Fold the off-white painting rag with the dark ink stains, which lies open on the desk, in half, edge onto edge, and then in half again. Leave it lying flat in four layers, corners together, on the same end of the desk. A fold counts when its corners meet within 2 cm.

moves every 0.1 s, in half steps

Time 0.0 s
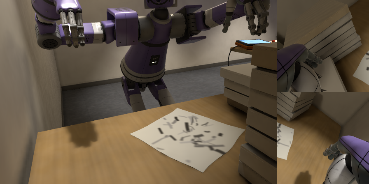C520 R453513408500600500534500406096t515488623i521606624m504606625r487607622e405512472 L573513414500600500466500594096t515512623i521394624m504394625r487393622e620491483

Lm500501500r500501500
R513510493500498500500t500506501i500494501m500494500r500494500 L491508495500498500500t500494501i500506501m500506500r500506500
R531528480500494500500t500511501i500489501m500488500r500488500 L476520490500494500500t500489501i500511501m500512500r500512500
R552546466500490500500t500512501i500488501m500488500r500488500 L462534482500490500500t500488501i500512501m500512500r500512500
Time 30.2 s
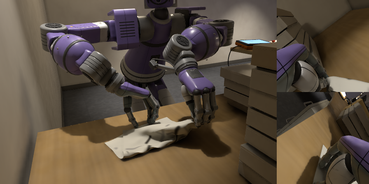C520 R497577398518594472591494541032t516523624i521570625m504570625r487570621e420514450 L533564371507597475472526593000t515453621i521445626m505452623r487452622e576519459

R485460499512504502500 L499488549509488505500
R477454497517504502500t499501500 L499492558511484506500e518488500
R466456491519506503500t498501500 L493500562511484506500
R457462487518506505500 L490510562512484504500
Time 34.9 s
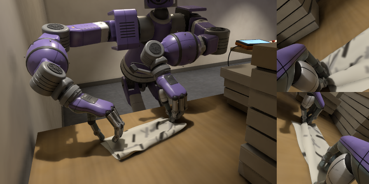C520 R473577378519598497597481485031t515524625i521570625m504570625r487570621e422514448 L521577402502600498443503582000t515453621i521444626m505452623r487452622e573526460

R490504484
R494504490
Rt498496500
hold
hold
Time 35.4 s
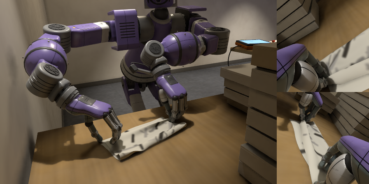C520 R472577377519598497597481486030t515525624i521570625m504570625r487570621e424515447 L521577402502600498443503582000t515453621i521444626m505452623r487452622e573526460

R502504501 L502496501495500497500
R504504502t497495501 L504488502489500494500
R506504505 L506480501483500489500
R508504506t498496501 L508476502481500485500
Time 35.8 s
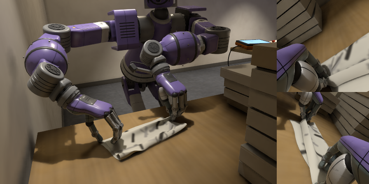C520 R473577377519598497597481486033t514523624i521570625m504570625r487570621e423515447 L522575402506599491444511582000t515453621i521444626m505452623r487452622e573525460

R507504504 L505480503481500485500
R505504503t501498500 L503488504483500489500
L502494501489500494500
hold
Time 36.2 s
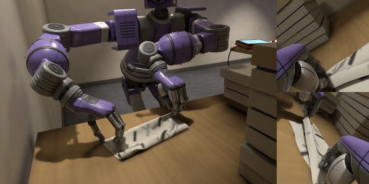C520 R474577378519598497597481486032t513523624i521570625m504570625r487570621e423514447 L523572402514597479445525580000t515453621i521444626m505452623r487452622e573524460

Rt501498501
Rt501498501
R502504501
R504504505t502497501 L500502500
R509504509 L500506500
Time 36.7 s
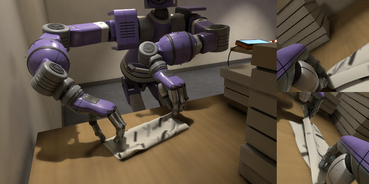C520 R475577379519598497597481486032t514523625i521570625m504570625r487570621e423514447 L523572402514597479445525580000t515453621i521444626m505452623r487452622e573524460

R511504510 L501512498e499514502
R509504509t502498500 L502516496e496524503
R506506505t502499500 L505518491e500526504
R504506505 L507520490e501522503
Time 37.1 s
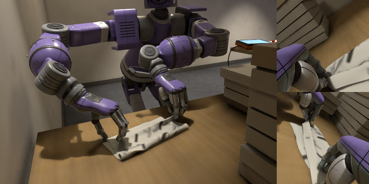C520 R476577380519598497597481486033t514522625i521570625m504570625r487570621e422514448 L524575401514597479445525580000t515453621i521444626m505452623r487452622e573528460

Rt502500500 L508518489e499516502
Rt503501500 L508514489
L506508489
L503508495
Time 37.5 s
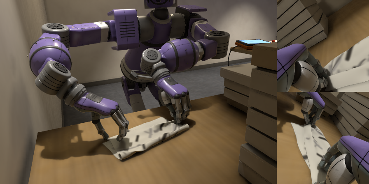C520 R476577380519598497597481486032t515523624i521570625m504570625r487570621e422514448 L525578399514597479445525580000t515453621i521444626m505452623r487452622e573530461

Rt502500500
hold
Rt501500500 L501504498501500498500
hold
L500504500
hold
Lt505471483
Rt500500501 Lt503482490i499516492m499501498r499495500
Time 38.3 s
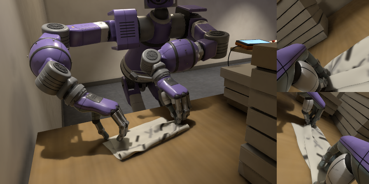C520 R476577380519598497597481486031t516524624i521570625m504570625r487570621e422514448 L525578399515597479445526580000t515453621i521444626m505452623r487452622e573530461

Lt500505500i500499498m499488501r500489500
Rt499500500 Lt499523504i500488500m499480503r499480500
L500504500t500526504i500486500m500484503r500485500
Lt500525503m500489502r501490499
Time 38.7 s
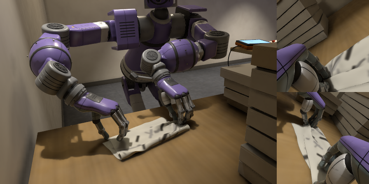C520 R476577380519598497597481486031t516524625i521570625m504570625r487570621e422514448 L525578399515597479445526580014t515463622i521434625m504435625r487434622e573530461

Rt499499500 Lt500523502i500495500r501495500
Lt500521502i500499500m500498500
Lt500520502i500501500
Lt500519502
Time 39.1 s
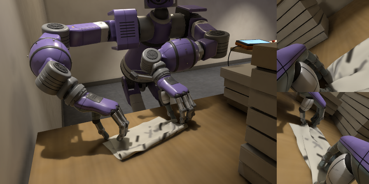C520 R476577380519598497597481486031t515524624i521570625m504570625r487570621e422514448 L525577399514597479445526580028t515473623i521430625m504431626r488430622e573530461

Lt500519502
L499512502500500500500t500513502m500501500r500502500
Lt500500501i500503499m500502499r500506500
L495512504t501493500i499506499m500504499
R499504497 L495512506t501489498i499507498m500504498
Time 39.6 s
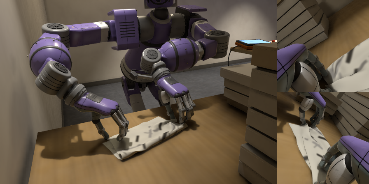C520 R476577380519598497597481486031t515524624i521570625m504570625r487570621e422514448 L525577399514597479445525580024t515472623i521433625m504433625r488434622e573530461

R496504495 L494510508t500505502i500497501m500497501r500495500
R494504495t499498500 L490504511t499511503m500496501
R494504495 L486502513t499515504
R494504495 L484504514t499516503
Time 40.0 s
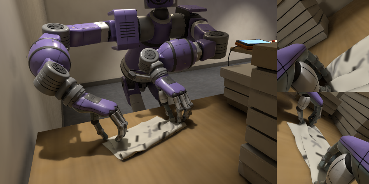C520 R475577379519598497597481486030t515525624i521570625m504570625r487570621e422514448 L523577401514597478445526579023t515469623i521431626m504431625r488430622e572530461

R492502494 L484506514t499516502
R492502494t499496501 L484506514t500516502
R492502494 L485506515t500516502
R493504492 L487506516t500515502
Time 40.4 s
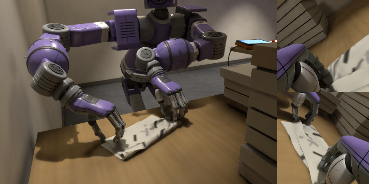C520 R474577378519598497597481486031t515524624i521570625m504570625r487570621e423514447 L521577404514597478445526579029t515474624i521430626m504430625r488429622e570531461

R495504493 L489506512t500515502
R496504495 L491508509t500514501
hold
R498504499t499496500 L495510504
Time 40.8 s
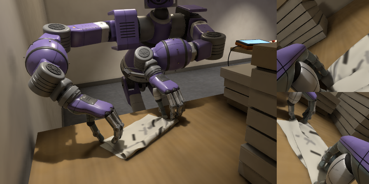C520 R473577377519598497597481486031t515524624i521570625m504570625r487570621e423515447 L519576405514597478445526579032t515477625i521430626m504430625r488429622e570531461

hold
Lt501511501
L499510502502500501500
Rt499497501 L500510500511500506500
L502510496519500512500e512496499
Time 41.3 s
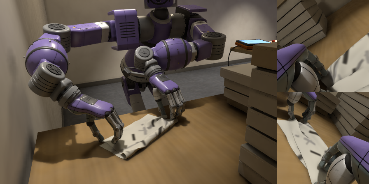C520 R473577378519598497597481486031t515524624i521570625m504570625r487570621e423515447 L519576406512597481444523580033t515478625i521430626m504430625r488429622e570531461

L502512496522500514500t501510501
L502512496522502514500t501509501
L502512496517502511500t501506500
L502510496511500508500t500504500i500499500
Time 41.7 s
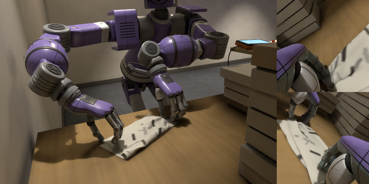C520 R473577378519598497597481486031t515524624i521570625m504570625r487570621e423515447 L519577405503600496443505582037t515482625i521431626m504430625r488429622e572531461

Lt500502500
Lt500501500
Lt500499500
Lt500498500
Lt500497500
Lt500496500
Rt499496500 Lt500495500
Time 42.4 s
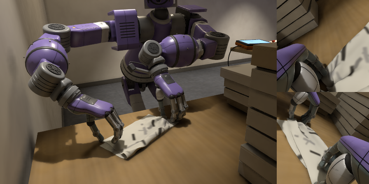C520 R473577378519598497597481486031t515524624i521570625m504570625r487570621e423515447 L519578405501600498443502582035t515480625i521430625m504430625r488429622e572531461

L500508500502500501500t500495500m499500500
L500508500504500502500t500495499
L501508498504500502500
hold
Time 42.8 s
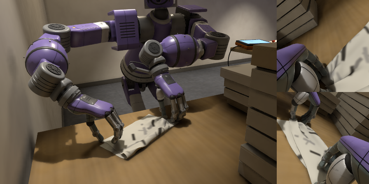C520 R473577378519598497597481486032t515523624i521570625m504570625r487570621e423515447 L519578405500600499443501582030t515475624i521431625m504431625r488429622e572531461

Rt499497501
Lt500501500
Lt500504500i500496500m500495500r500497500
L501508498504500497500t500510500i500489500m501488500r500491500
L502508496504500493500t500514500i500481500m501481500r500487500
L503508495t500520500i500474499m501475499r500485500
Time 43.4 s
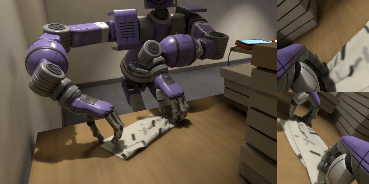C520 R473577378519598497597481486031t515524625i521570625m504570625r487570621e423515447 L519578405502600500443501582047t515484624i521423625m504420625r488421622e571531461

L504508493t500518500i500476499m500479499r500488499
L505508494t501515500i501483498m500486499
L503508495t501510499i500496499m500500501
L503508495t501500500i500505501m500502501
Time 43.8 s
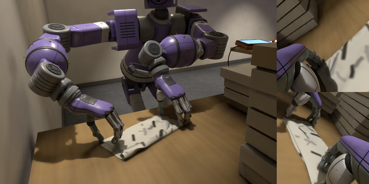C520 R473577378519598497597481486031t515524625i521570625m504570625r487570621e423515447 L520578404503600501443501582086t514501624i521399623m504400624r488409621e571531461

L503508495t501480500i499515503m500508501r500501500
L505506496t501496501i500508502m500503501r500500501
L505508494t501497500m500506500
L506508492t501490500i500505500r500503500
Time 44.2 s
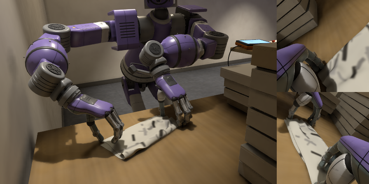C520 R473577378519598497597481486031t515524625i521570625m504570625r487570621e423515447 L521578403503600501443501582073t514497624i521410626m504407625r488409622e571531461

Rt500497500 L505508494t502476499i500511500m500506500
L505508494t502473498i500513500m500506500r500504500
L506510492t502482499i500509500m500506500r500505500
Li500507499m500507500r500509500
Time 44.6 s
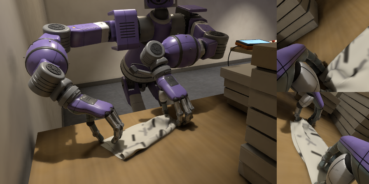C520 R473577378519598497597481486031t515524624i521570625m504570625r487570621e423515447 L522578401503600500443501582041t516474623i521421626m504414625r488414622e571530461

L501508498501500498500i500506499m500507500r500511500
Lt500502500i500504499r500509500
Li500503500m500504500r500506500
Lt500503501r500504500
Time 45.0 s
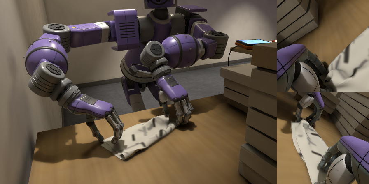C520 R473577378519598497597481486031t515524624i521570625m504570625r487570621e423515447 L522578401503600501443501582035t516473623i521425625m504421625r488426622e571530460

Lt500504501i500500501
hold
L499504502497498494500t500505501r500499500
L498502504492496489500t499507501i500499500m500501500r500497500
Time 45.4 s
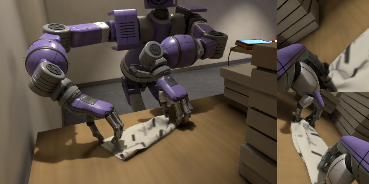C520 R473577377519598497597481486032t515524624i521570625m504570625r487570621e423515447 L522578401506600499442505582036t516475623i521425626m504423625r488427622e571530460

L498502508493492492500t499508501i500498500r500496500
Rt500498501 L496504512496488495500t499509501r500496500
L495504513499488497500t499509501r500498500
L494506512501490498500t499509501
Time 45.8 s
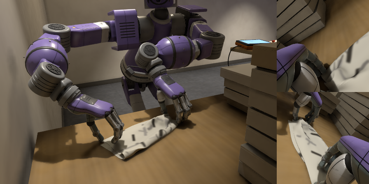C520 R473577377519598497597481486031t515524625i521570625m504570625r487570621e423515447 L521578403509600497437509577041t515479624i521424626m504423625r488423622e568530460

L495506509t500509501
L497506505500498500500t500509501
Lt500509501
hold
Rt499497500 Lt500508501
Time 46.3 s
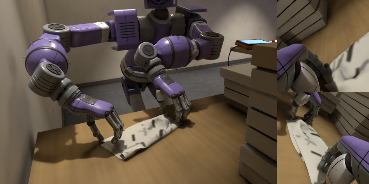C520 R473577377519598497597481486031t515524625i521570625m504570625r487570621e423515447 L521577404509600497435508576044t515482624i521424626m504423625r488423622e567531460

L496508503503502499500
L495508504504504500500
L496508503505504503500e503496499
L499508502509502505500e504492497
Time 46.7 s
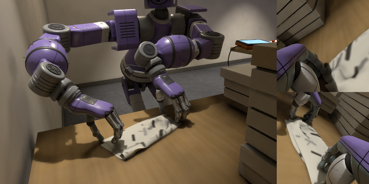C520 R473577378519598497597481486031t515524624i521570625m504570625r487570621e423515447 L521578404507600500436505577045t515484625i521424626m504423625r488423622e567530460

L500508500e503494499
L497508501502500501500t501506500
Lt501503500
Lt501495500i500503500m500501500r500504500
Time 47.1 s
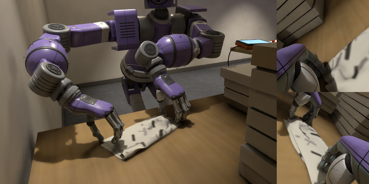C520 R473577378519598497597481486031t515524624i521570625m504570625r487570621e423515447 L521578404506600502436503577048t514487625i521423626m504423625r488423622e568529460

Rt500498500 L500506500t501491499i500505499m500502500r500505500
L501506498t501495500i500501500m500499500r500501500
L505506496t501505500i500492500m500492500r500490500
L505506494t500512500i500486500m499488500r500485500
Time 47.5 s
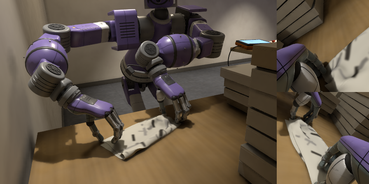C520 R473577378519598497597481486031t515524624i521570625m504570625r487570621e423515447 L521578404506600502436503577049t515484624i521422625m504419625r488421622e568529460

L505506494t500513500i500486500m500490500r500487500
L503506495t500512500i500490500
L503506495t501510500i500494500m500498500
Rt500498501 L503506495t501508500i500498500
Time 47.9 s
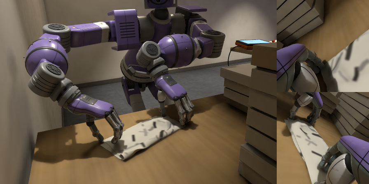C520 R473577377519598497597481486031t515524624i521570625m504570625r487570621e423515447 L522578403506600502436502577070t514495624i521409625m504412625r488411622e568529460

L503506495t502506499i500502500
Lt502502500i500501500r500502500
L501504498t502491500i500504500m500502500r500505500
Lt502482500i500508501m500505500
